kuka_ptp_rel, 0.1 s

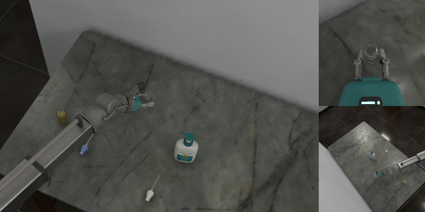R joints 17 190 187 -26 -36 -150, 1003 -352 45, 69 -49 -53, -57 -82 0, 29. Torso joints 409. Camera 210 -633 1379, 50 15 -85, 38 -92 7

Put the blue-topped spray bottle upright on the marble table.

PTP_REL {A1 0.00, A2 0.1, A3 0.1, A4 0.09, A5 -0.07, A6 -0.07}
GRIP(22.9)
SET_torso({t1 -4.2})
